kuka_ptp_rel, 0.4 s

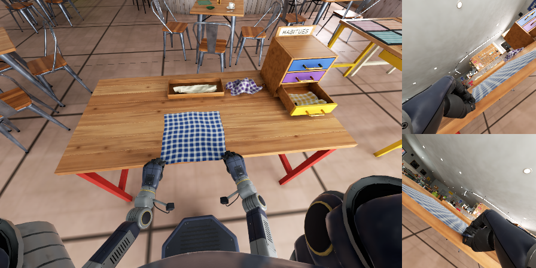R joints 26 -29 -9 91 124 -37 -137, 416 -152 8, 75 16 -64, 63 14 77, 0, tips 15 40 125, 21 52 126, 3 54 127, -13 47 122, -27 49 109. L joints -46 -32 16 91 42 31 -28, 414 142 10, 75 -16 -64, -63 13 -77, 0, tips 15 -40 125, 21 -52 126, 4 -50 126, -13 -47 122, -28 -49 109. Torso joints 591. Base. Head -6 54. Camera 103 -7 662, 58 -6 -81, -10 -100 0

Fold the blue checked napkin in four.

R: PTP_REL {A1 -0.95, A2 -1.19, A3 0.31, A4 2.96, A5 -1.31, A6 1.37, A7 1.94}
R: SET_thumb({thumb_x -0.2, thumb_y 0.5, thumb_z -0.9})
L: PTP_REL {A1 1.60, A2 -0.82, A3 -0.75, A4 2.68, A5 0.56, A6 -1.63, A7 -1.32}
L: GRIP(0.2)
L: SET_thumb({thumb_x 0.9, thumb_y -2.0, thumb_z -0.6})
